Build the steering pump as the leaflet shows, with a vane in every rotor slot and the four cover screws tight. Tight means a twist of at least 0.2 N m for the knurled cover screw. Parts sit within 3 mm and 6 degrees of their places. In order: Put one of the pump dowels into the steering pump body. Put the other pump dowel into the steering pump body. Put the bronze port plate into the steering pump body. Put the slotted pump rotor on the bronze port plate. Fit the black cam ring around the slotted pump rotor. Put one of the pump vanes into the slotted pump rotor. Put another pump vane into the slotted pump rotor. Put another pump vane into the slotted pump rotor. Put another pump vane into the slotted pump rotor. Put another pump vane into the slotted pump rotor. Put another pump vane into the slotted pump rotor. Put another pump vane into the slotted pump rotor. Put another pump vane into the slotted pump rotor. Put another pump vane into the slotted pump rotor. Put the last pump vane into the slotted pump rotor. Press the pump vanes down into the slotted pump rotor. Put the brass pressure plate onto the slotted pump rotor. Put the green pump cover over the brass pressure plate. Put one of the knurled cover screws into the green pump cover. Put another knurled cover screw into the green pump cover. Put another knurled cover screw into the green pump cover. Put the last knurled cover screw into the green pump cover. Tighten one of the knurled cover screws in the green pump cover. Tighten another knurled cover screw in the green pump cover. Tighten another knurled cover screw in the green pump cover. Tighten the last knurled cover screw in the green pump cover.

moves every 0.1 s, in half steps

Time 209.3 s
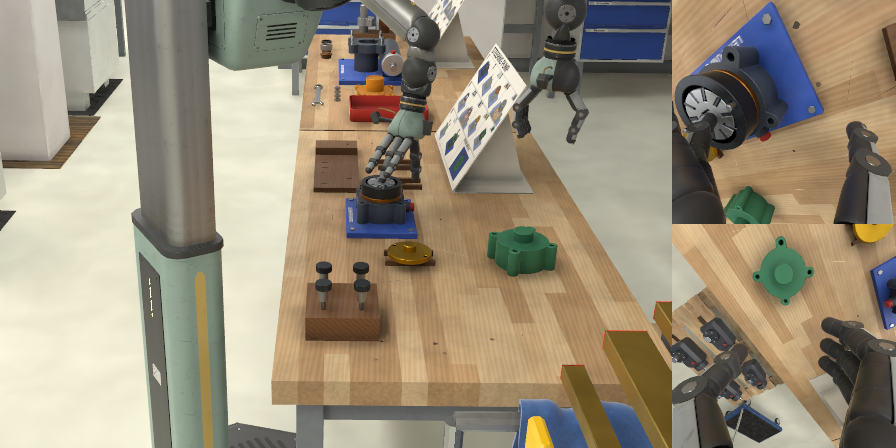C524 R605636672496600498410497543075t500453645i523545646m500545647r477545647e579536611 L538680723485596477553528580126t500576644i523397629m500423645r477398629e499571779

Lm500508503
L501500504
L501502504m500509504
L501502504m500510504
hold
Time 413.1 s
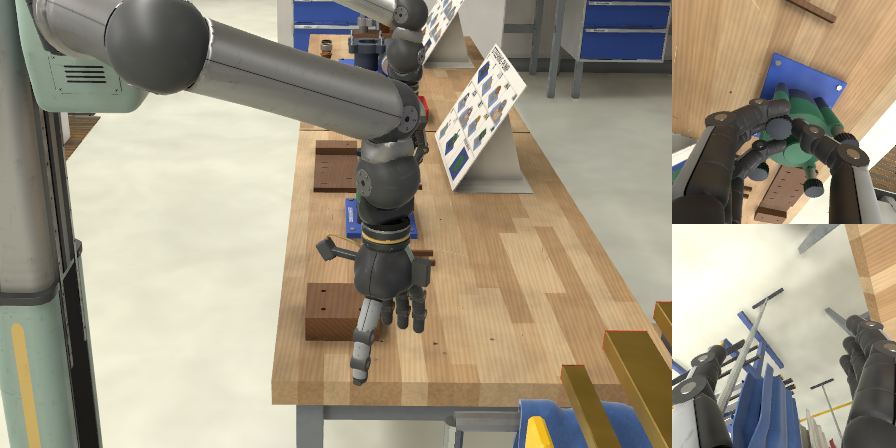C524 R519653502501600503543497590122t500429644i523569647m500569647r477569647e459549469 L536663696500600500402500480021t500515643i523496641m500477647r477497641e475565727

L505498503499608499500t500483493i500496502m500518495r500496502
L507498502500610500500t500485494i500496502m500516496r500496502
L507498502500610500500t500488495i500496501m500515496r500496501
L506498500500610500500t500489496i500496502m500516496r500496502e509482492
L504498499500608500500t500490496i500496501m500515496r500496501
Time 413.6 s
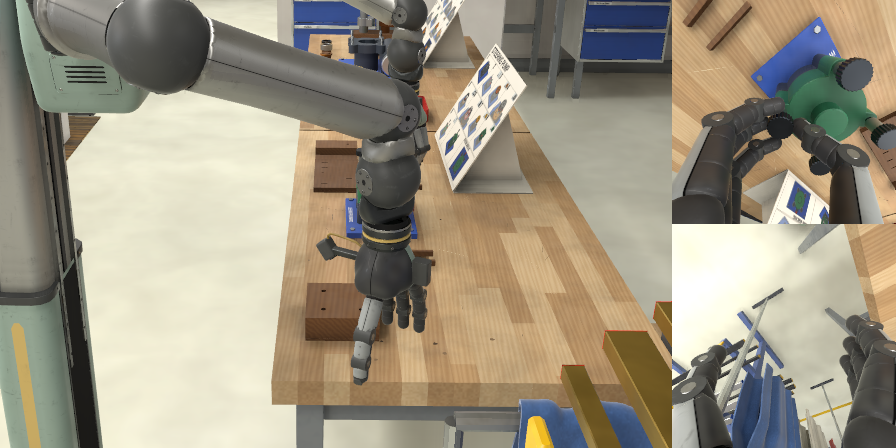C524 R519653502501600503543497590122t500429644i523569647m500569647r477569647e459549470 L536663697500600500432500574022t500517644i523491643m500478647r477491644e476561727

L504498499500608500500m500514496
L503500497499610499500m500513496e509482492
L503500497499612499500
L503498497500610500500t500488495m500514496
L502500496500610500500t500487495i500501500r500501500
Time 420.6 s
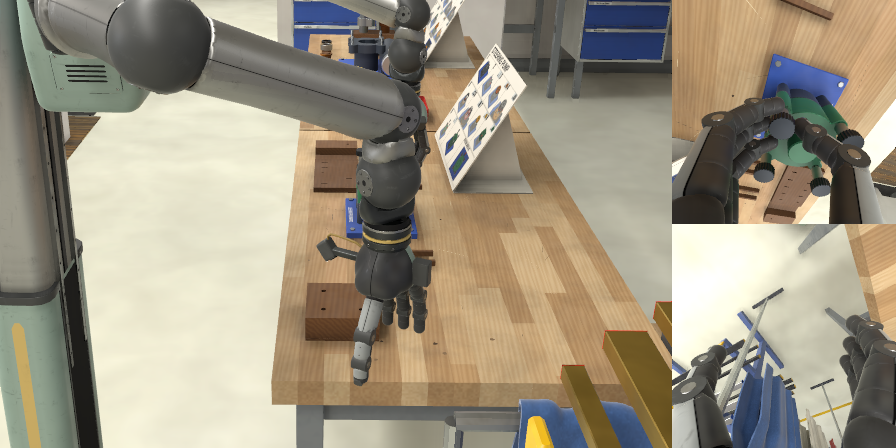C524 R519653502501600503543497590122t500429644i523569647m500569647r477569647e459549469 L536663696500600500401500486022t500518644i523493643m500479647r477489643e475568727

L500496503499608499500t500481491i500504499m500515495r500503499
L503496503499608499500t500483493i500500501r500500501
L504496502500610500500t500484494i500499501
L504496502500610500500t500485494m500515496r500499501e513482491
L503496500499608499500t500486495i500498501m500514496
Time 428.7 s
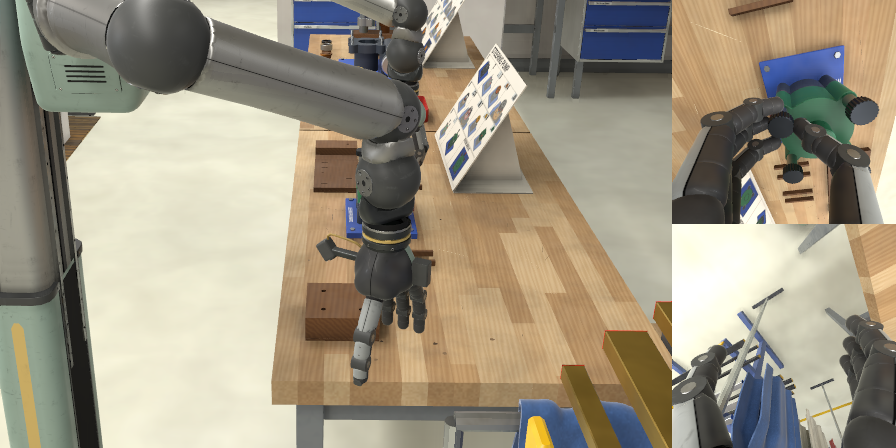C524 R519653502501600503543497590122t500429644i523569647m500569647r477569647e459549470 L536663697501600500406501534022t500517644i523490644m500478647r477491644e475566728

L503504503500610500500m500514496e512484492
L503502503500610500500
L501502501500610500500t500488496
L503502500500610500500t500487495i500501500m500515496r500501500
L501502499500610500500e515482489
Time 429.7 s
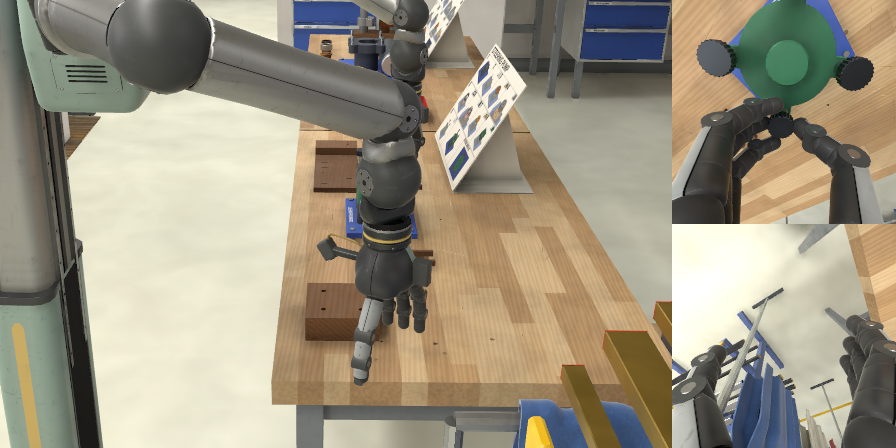C524 R519653502501600503543497590122t500429644i523569647m500569647r477569647e459549469 L537663697499600500575500566022t500517644i523490644m500478647r477491644e478558726

L497502497500610500500
L496502496500610500500
L495502497500610500500t500490497i500499501r500499501e510484491
L496502498499612499500m500514496
L494502500500612500500t500491497i500499501r500499501
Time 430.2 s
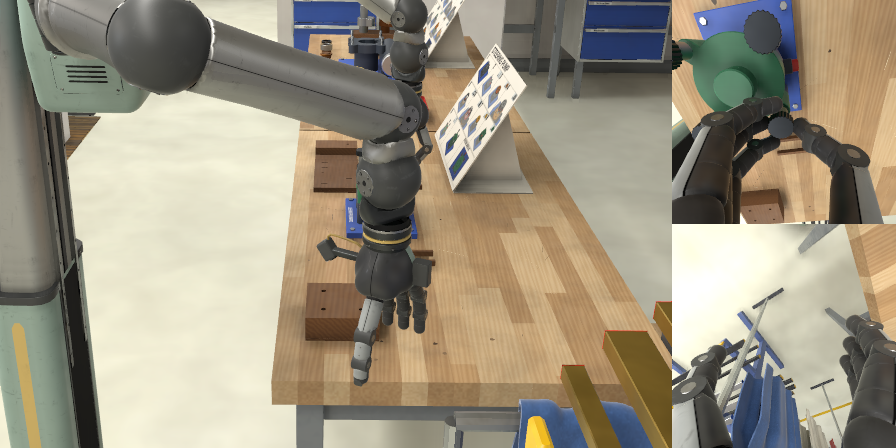C524 R519653502501600503543497590122t500429644i523569647m500569647r477569647e459549469 L537663696500600500595500469022t500518644i523489645m500478647r477490645e479553724

L494502500500610500500t500492497i500499500m500512497r500499500e507492493
L496504501500610500500t500493497i500498500m500511497r500498500
L494502503500610500500t500494498m500510497e503504497
L494502503500610500500m500512497
L494502503500608500500t500490497i500501500m500513496r500501500e501508499
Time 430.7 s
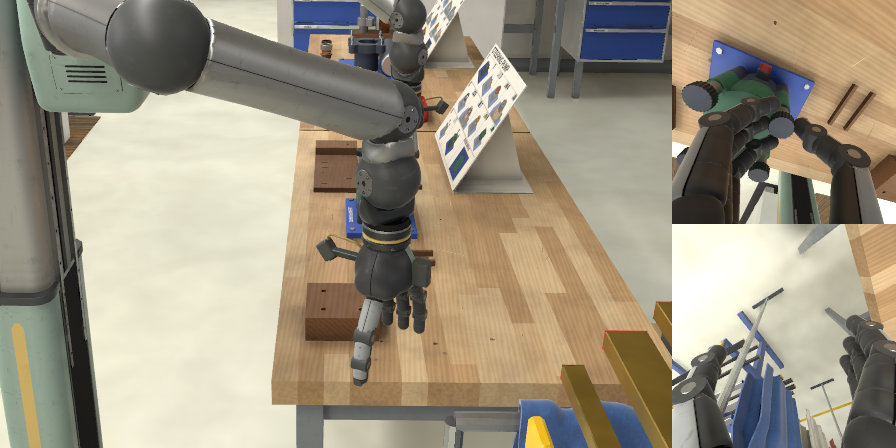C524 R519653502501600503543497590122t500429644i523569647m500569647r477569647e459549469 L537663696500600500522500402022t500518645i523487645m500479647r477488645e480551723

L496502501500610500500t500488496m500514496
L496502504500604500500i500502499r500502499
L496502504500564500500
L497502503500522500500t500489496i500501500r500501500
Lt500490496
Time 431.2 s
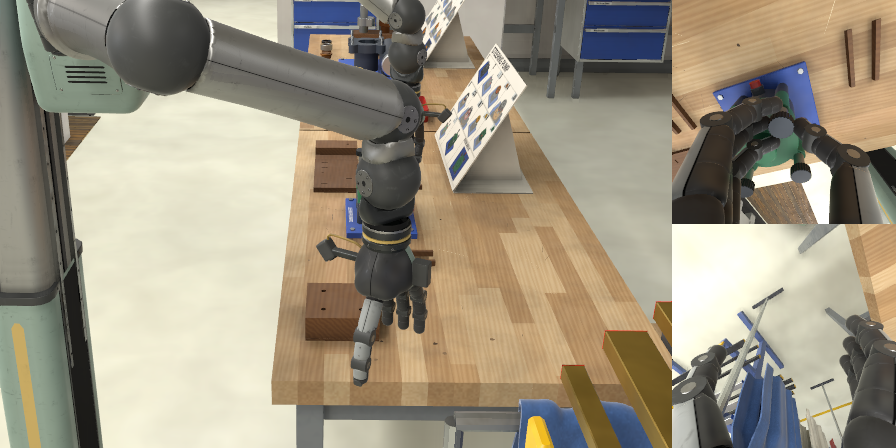C524 R519653502501600503543497590122t500429644i523569647m500569647r477569647e459549469 L536663696500600500463500407022t500518644i523489644m500478647r477490644e480550723

hold
L499500501t500491497i500499500m500513496r500499500
hold
hold
hold
L499498501
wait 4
L497500503500496500500t500496499m500506499
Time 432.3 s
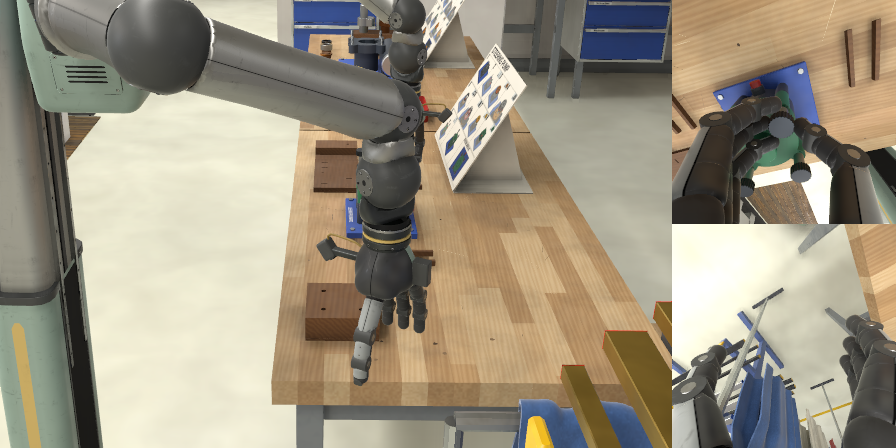C524 R519653502501600503543497590122t500429644i523569647m500569647r477569647e459549469 L536663696500600500464500407022t500518645i523488645m500478647r477489644e480550723

L497502505500484500500t500501500m500500501
L497502505500448500500i500499500m500499500r500499500
L498502504500412500500
L500500503500396500500t500500499i500498500m500499499r500498500
L500498503500392500500t500501500i500497500m500498500r500497500
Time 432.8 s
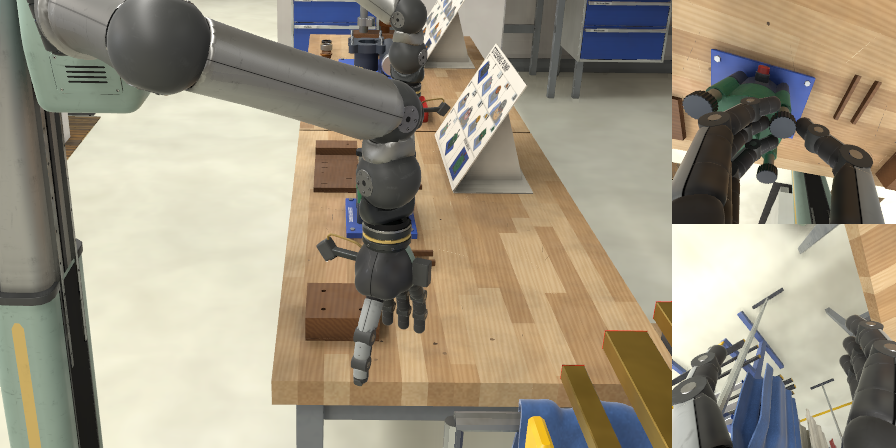C524 R519653502501600503543497590122t500429644i523569647m500569647r477569647e459549469 L537663696499600500530500405027t500521645i523487645m500477647r477488644e479554724

L499498501501390499500t500504500i500493501m500495500r500493501
L499498501501392499500t500507500i500490502m500495500r500490502
L496500501499392499500t500507500i500491502m500497500r500490502e500516503
L496500501500394500500t500504500i500493501m500500499r500493501
L497498500500392500500t500501500m500502499
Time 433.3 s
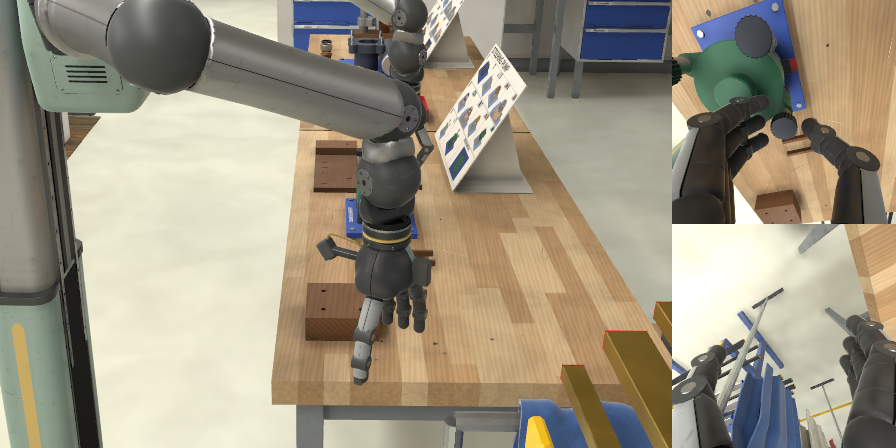C524 R519653502501600503543497590122t500429644i523569647m500569647r477569647e459549469 L537664696500600500597500477037t500528645i523476646m500473647r477476646e477558726

L497500500500392500500r500498500
L499500501500392500500
L499498501500392500500r500499500e500510497
L499498501500392500500
L499498501500392500500
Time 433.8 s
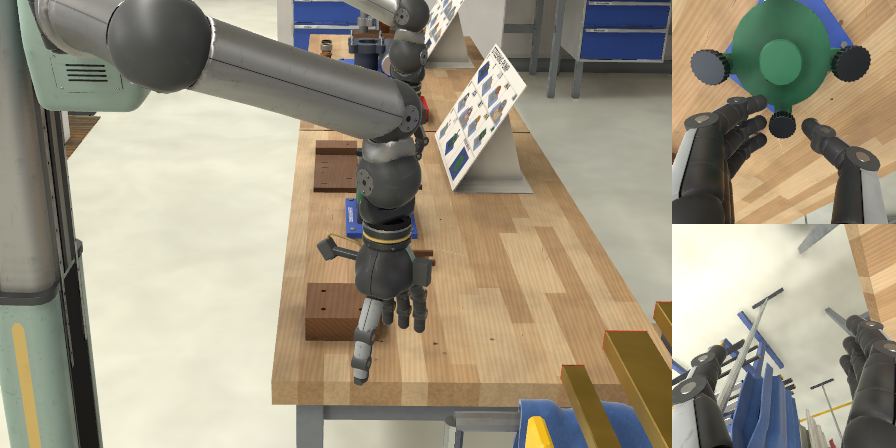C524 R519653502501600503543497590122t500429644i523569647m500569647r477569647e459548469 L537664697500600500570500572036t500528645i523475646m500474646r477475646e476562727

L496500501500392500500
L496498501500392500500
L496500501500392500500
L497500500500392500500e499510499
L497498500500392500500
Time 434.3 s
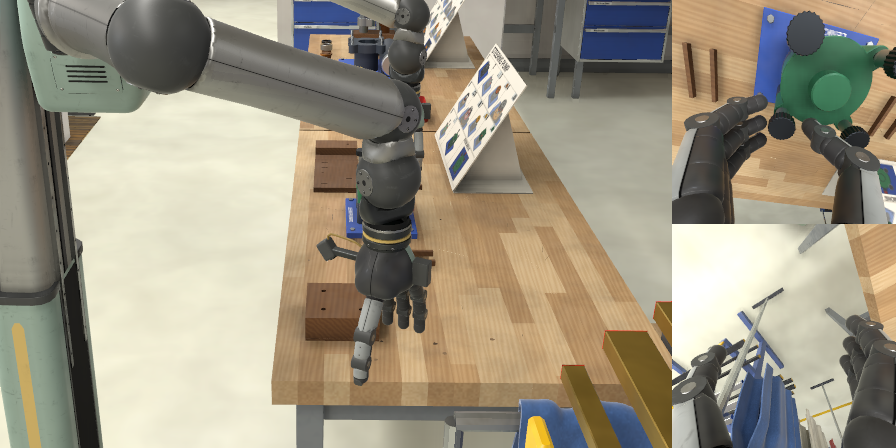C524 R519653502501600503543497590122t500429644i523569647m500569647r477569647e459549469 L537664697500600500474500597036t500528645i523475646m500474646r477475646e475567727

L497498497500392500500e504500496
L496500498500394500500
L499498499500392500500e502508496
L497498500500392500500e506502495
L499498499500392500500e504494496
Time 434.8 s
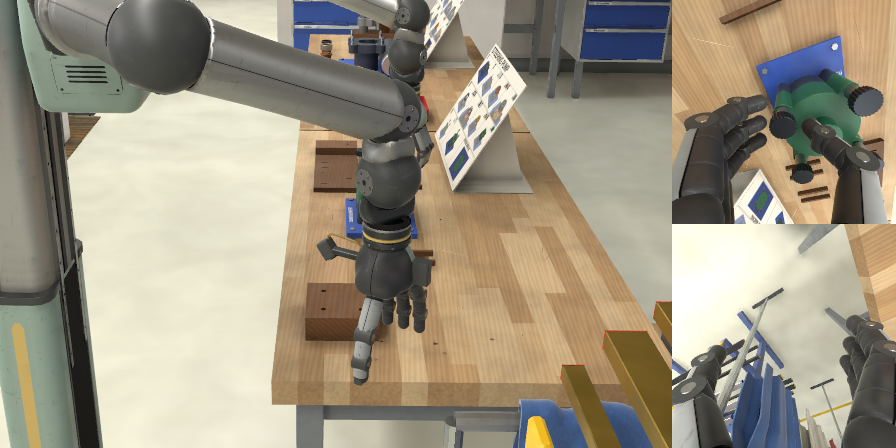C524 R519653502501600503543497590122t500429644i523569647m500569647r477569647e459549469 L536664697500600500404500528036t500528645i523475646m500474646r477475646e475567727

L497498500500392500500
L497498500500392500500
L497500500500392500500
L497500500500400500500e502508496
L499498501501438499500
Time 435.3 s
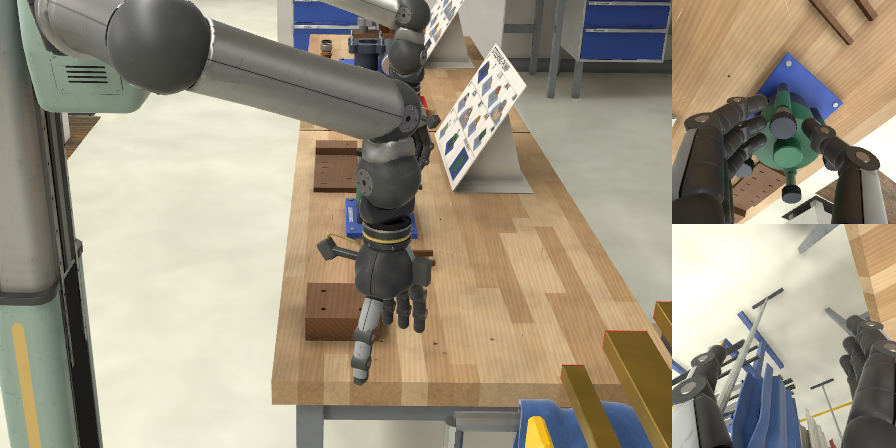C524 R519653502501600503543497590122t500429644i523569647m500569647r477569647e458549469 L536664697500600500422500438036t500528645i523475646m500474646r477475646e474570727

L497498500501478499500
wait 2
Lt500498500i500501500m500501500r500501500
Lt500495500i500505500m500505500r500505500
Lt500495500m500508500
Lt500495500i500505500m500504500r500505500
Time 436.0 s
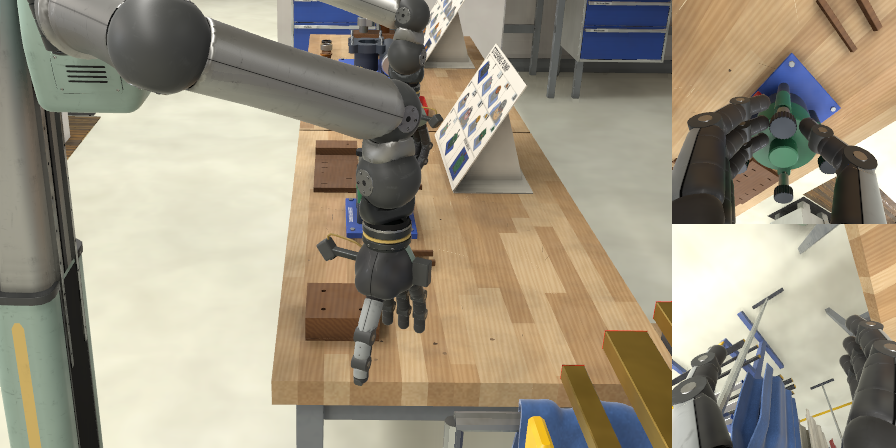C524 R519653502501600503543497590122t500429644i523569647m500569647r477569647e459549469 L536664696500600500425501434029t500524645i523478646m500478646r477478647e474570727

Lt500495500i500505500m500505500r500505500
Lt500495500i500505500m500499500r500505500
Lt500494498i500502499m500504499r500502499
Lt500482492i500507497m500511496r500507497
L499498501500508500500t500473486i500512495m500517494r500512495
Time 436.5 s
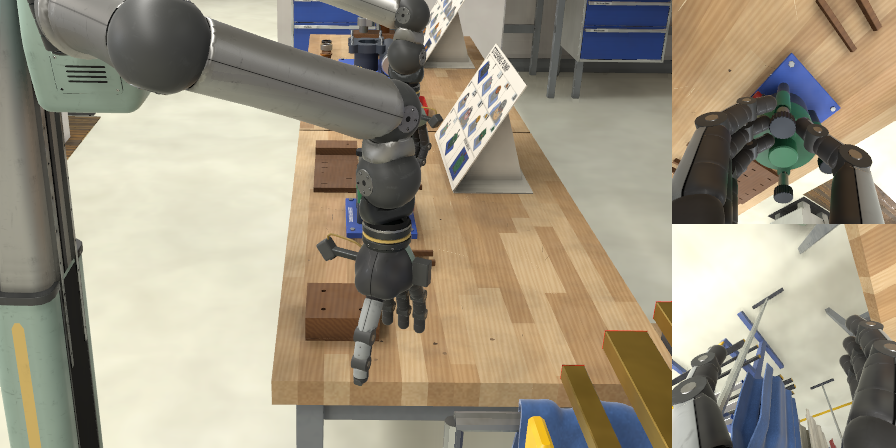C524 R519653502501600503543497590122t500429644i523569647m500569647r477569647e459549469 L536664696500600500425501434023t500519644i523484645m500479647r477484645e474570727

L499498501500546500500t500475487
L500496503500586500500t500476489i500508498m500519494r500508498
L501496504499606499500t500479491i500503500m500521494r500503500
L504496504499610499500t500482492i500500501m500520494r500500501
L503496503500612500500t500485493i500498501m500516495r500498501e509484495
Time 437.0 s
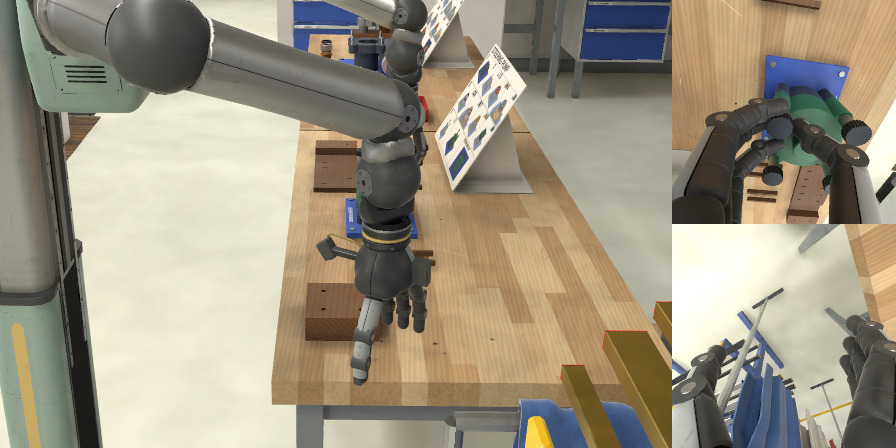C524 R519653502501600503543497590122t500429644i523569647m500569647r477569647e459549469 L536664697501600500400501504021t500516644i523495642m500477647r477495642e474568728

L504496502500610500500t500488495i500496501m500515496r500496501
L503496500500610500500t500491497i500495502m500513497r500495502
L501496499500610500500t500492497i500495502m500512497r500495502e510482493
L501496499500612500500t500493497m500514496
L500496497500610500500m500513497
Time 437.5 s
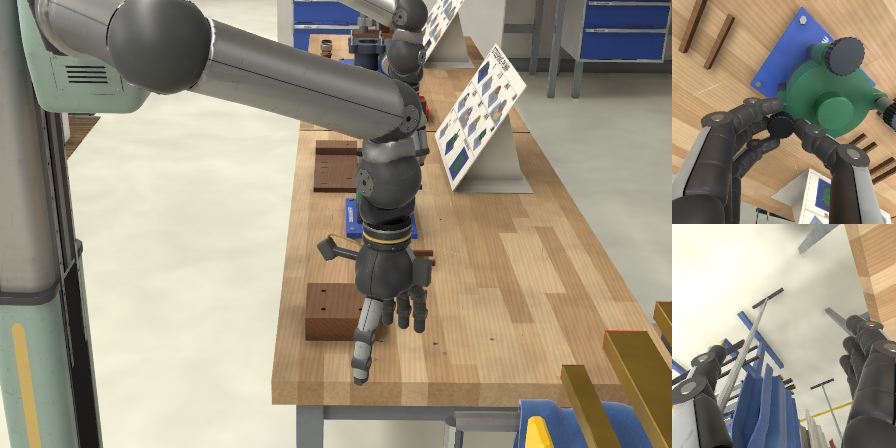C524 R519653502501600503543497590122t500429644i523569647m500569647r477569647e459549469 L536664697500600500453501588022t500518644i523489645m500478647r477489645e475563728

L499496499500610500500t500493497i500498500r500498500
L499496499500608500500t500491497i500499500r500499500e515480489
L497498500501608499500t500490496
L497496500501608499500t500489496i500501500m500512496r500501500
L497496500500610500500t500488496
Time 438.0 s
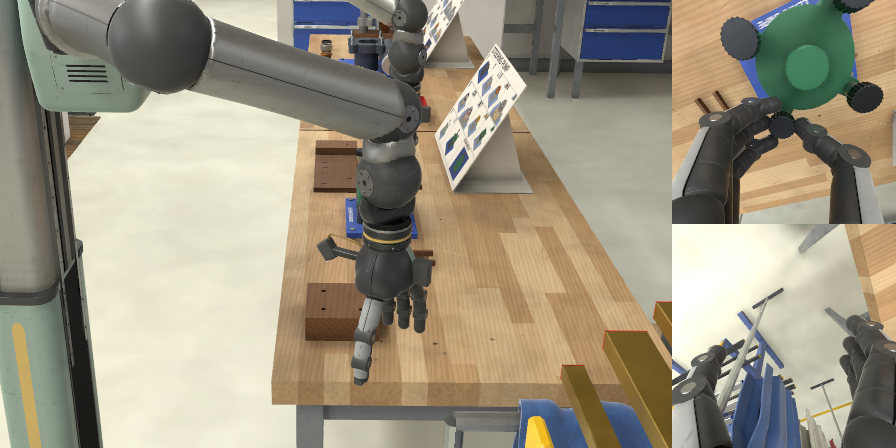C524 R519653502501600503543497590122t500429644i523569647m500569647r477569647e459549469 L537664697500600500552500586022t500519645i523488645m500479647r477488645e477559727

L497498500500610500500i500502500m500513496r500502500
L497498500500610500500e511480488
L496498498501608499500
L494496500501608499500t500490497i500499500m500511497r500499500
L496496501500608500500t500492497m500510497
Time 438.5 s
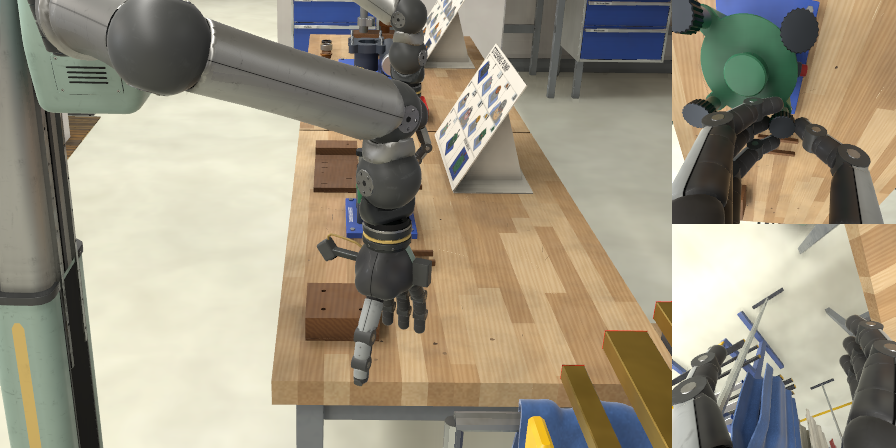C524 R519653502501600503543497590122t500429644i523569647m500569647r477569647e458549469 L537664696500600500600500499022t500519645i523490645m500479647r477490645e479554725

L496498501500608500500t500492497i500498500r500498500
L496498501501610499500t500493498i500498501m500509498r500498501
L496498501501608499500m500510497
L497498503500608500500t500492497e504502496
L497498503500608500500
